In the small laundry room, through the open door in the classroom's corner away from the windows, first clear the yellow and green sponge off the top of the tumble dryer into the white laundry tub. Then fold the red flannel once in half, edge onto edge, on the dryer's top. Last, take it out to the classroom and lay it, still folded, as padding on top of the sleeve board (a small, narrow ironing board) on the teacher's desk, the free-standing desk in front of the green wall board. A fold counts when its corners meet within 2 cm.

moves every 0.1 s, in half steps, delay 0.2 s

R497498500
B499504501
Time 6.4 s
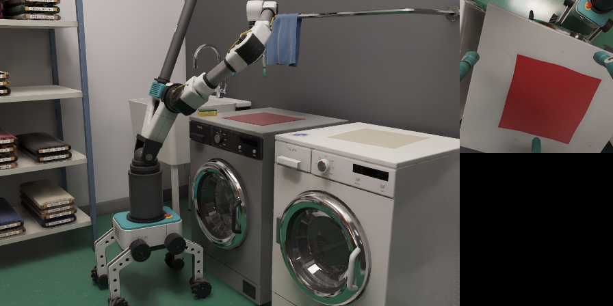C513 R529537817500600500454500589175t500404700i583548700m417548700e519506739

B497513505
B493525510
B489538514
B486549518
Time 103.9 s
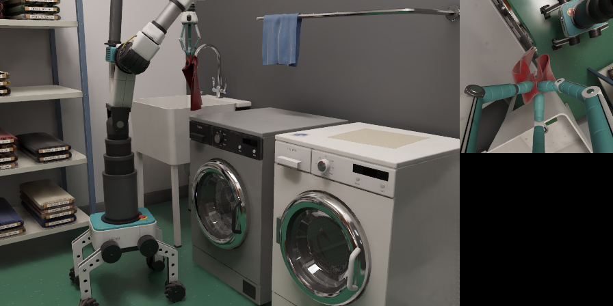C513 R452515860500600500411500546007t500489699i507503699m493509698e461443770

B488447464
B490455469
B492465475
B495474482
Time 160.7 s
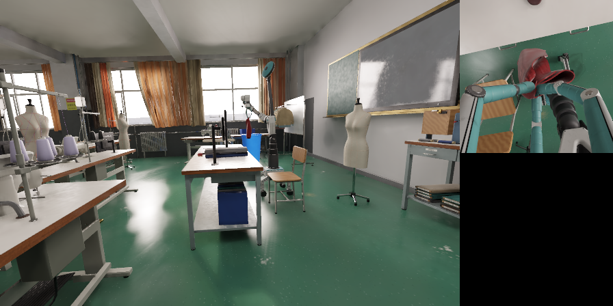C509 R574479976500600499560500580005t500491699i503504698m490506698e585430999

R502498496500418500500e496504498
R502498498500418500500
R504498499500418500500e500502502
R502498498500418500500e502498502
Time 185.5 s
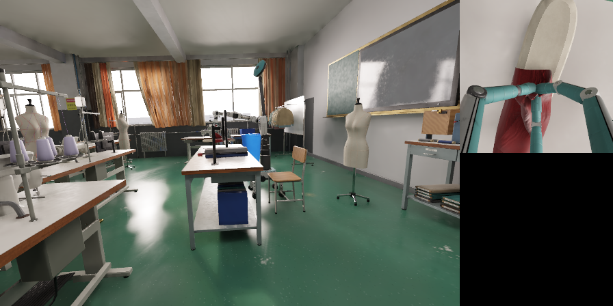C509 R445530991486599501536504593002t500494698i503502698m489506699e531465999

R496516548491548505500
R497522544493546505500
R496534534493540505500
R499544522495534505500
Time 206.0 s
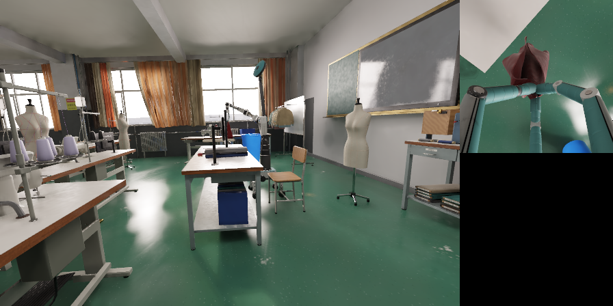C509 R498488999495599513472486595002t500494698i503502698m488505699e582452999

R562592536494500497500
R564598522492500497500
R565600516492500497500
R565602512490500497500
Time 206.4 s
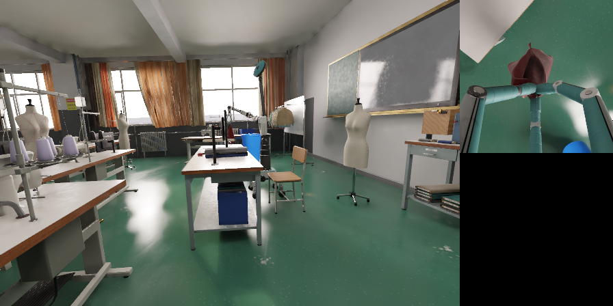C509 R507503999496599512471487595002t500494698i503502698m488505699e592462999

R565604512491500495500
R567604514491500495500
R567602512491500495500
R567600510490500497500
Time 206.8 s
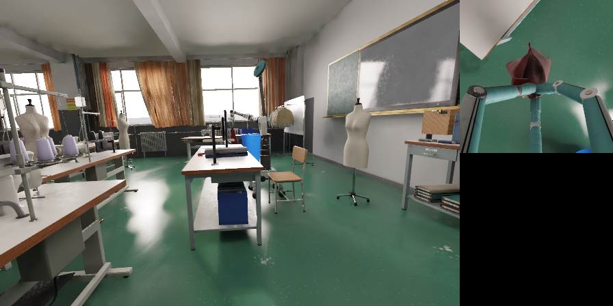C509 R518521999498600507471493595002t500494698i503502698m488505699e603476999

R572598507492500497500
R578594504494500497500
R585590496
R590584491496500500500
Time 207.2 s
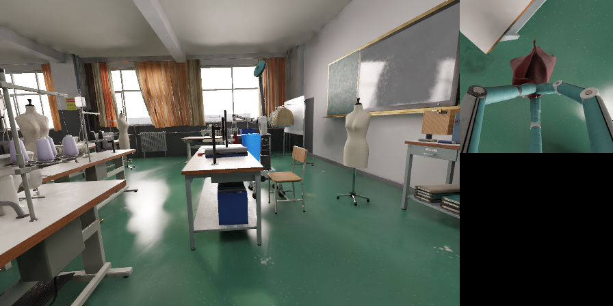C509 R530539999500600502471498596002t500494698i503502698m488505699e614489999

R594580488e596564492
R596576486e600542488
R598574486e603526485
R599572484e603528479
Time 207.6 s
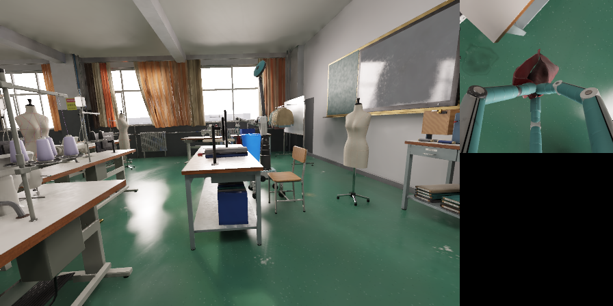C509 R544554999500600500471500596002t500494698i503502698m488505699e629502999

R591572479e592532475
R582572472e582538472
R559564467e557530477
R539554464
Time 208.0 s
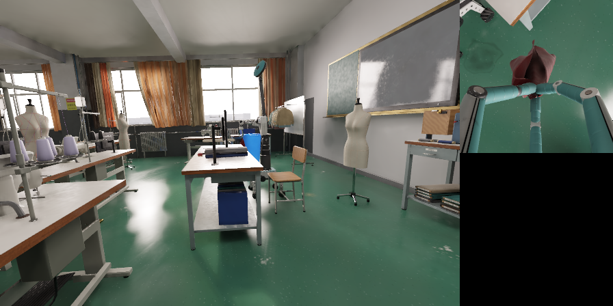C509 R560567999500600500471500596002t500494698i503502698m488505699e647508999

R519542462
R509536463
R499530462
R491526461e488504502
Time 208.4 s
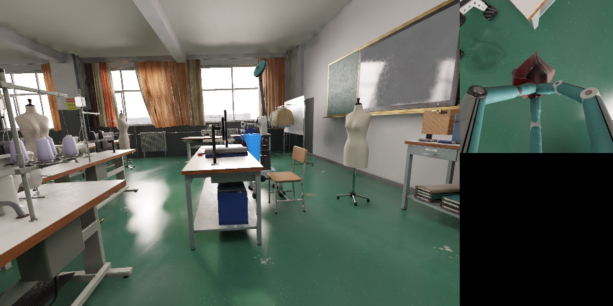C509 R567577999500600500471500596002t500494698i503502698m488505699e656512999

R483524458e481502506
R479522459e477502507
R481520461
R484516466
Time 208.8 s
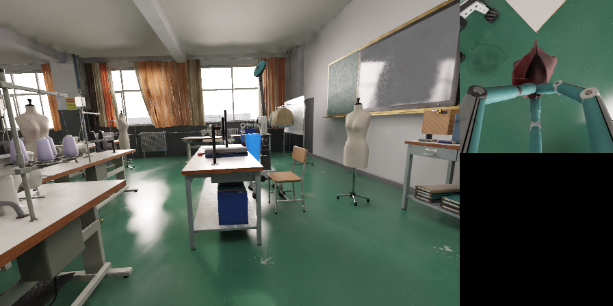C509 R565582999500600500471500596002t500494698i503502698m488505699e654512999

R489510474
hold
hold
R502496498
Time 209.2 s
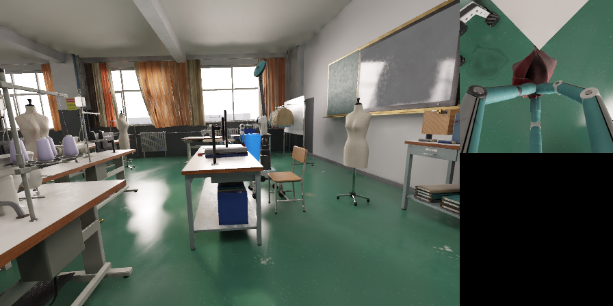C509 R562585999500600500471500596002t500494698i503502698m488505699e651511999

hold
hold
hold
hold
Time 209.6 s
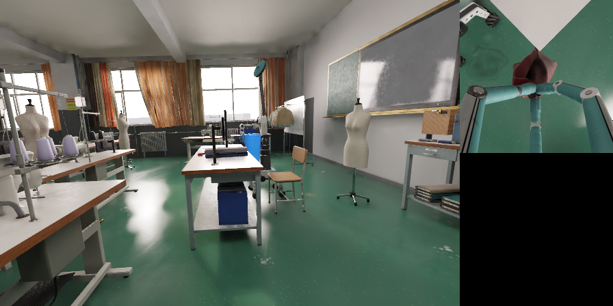C509 R562585999500600500471500596002t500494698i503502698m488505699e650511999

hold
hold
hold
hold
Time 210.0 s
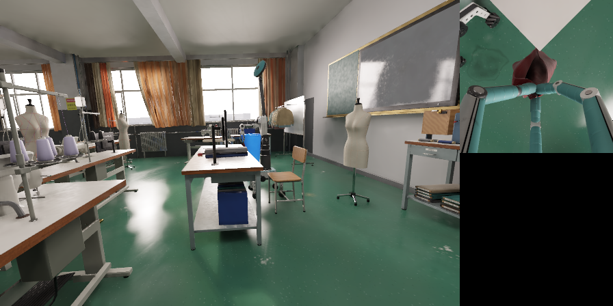C509 R562585999500600500471500596002t500494698i503502698m488505699e650511999

hold
hold
hold
hold
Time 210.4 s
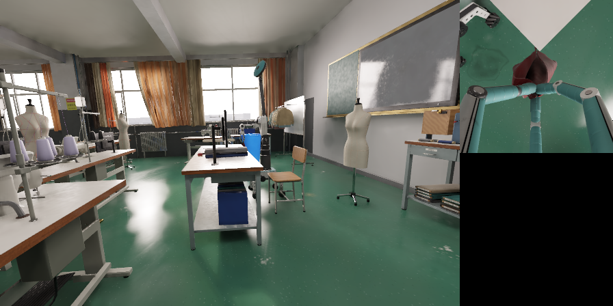C509 R562585999500600500471500596002t500494698i503502698m488505699e651511999

hold
R493496489
R484498480
R475498471
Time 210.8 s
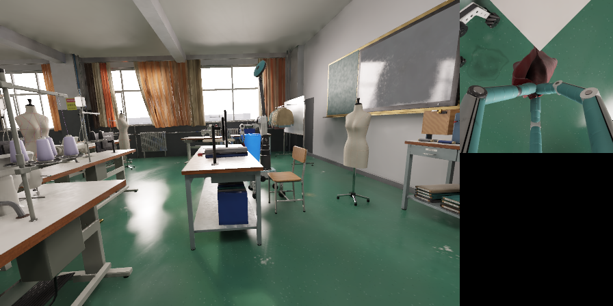C509 R562585999500600500471500596002t500494698i503502698m488505699e651511999

R474498469
R474498469e465490510
R474498469e465494508
R474498469e467486510
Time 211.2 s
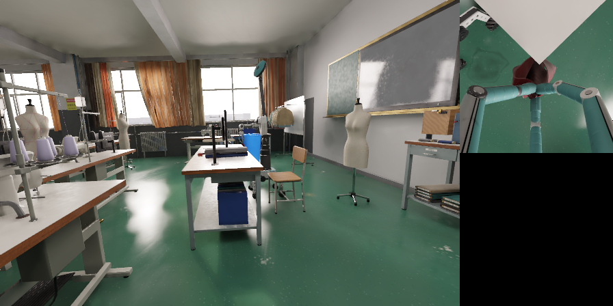C509 R558585999500600500471500596002t500494698i503502698m488505699e646509999

R474498469e463478509
R476498469e460466511
R474496469
R474496467
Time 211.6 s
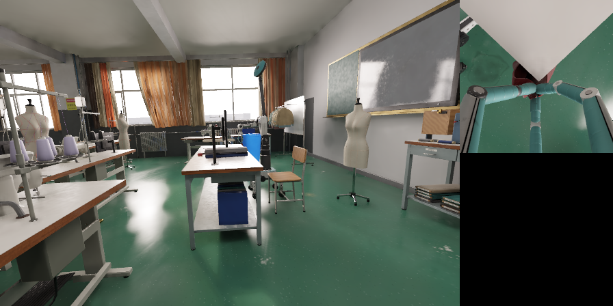C509 R553586999500600500471500596002t500494698i503502698m488505699e639506999

R470496464e453466508
R469498460
R465498457
R463496455
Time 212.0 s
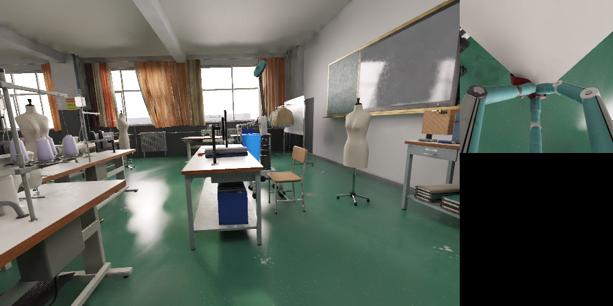C509 R548585999500600500471500596002t500494698i503502698m488505699e632501999

R461496455
R463496455
R463496455
R461496455
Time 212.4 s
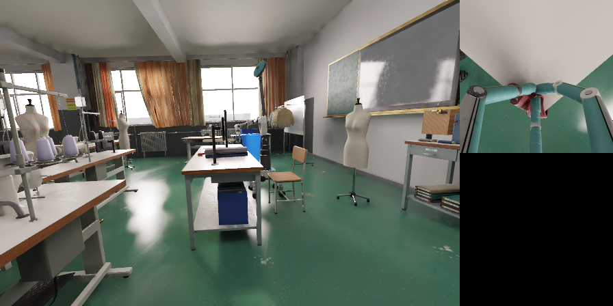C509 R541585999501600500471500596002t500494698i503502698m488505699e621495999

R463496455
R465496457
R470496464
R479496475
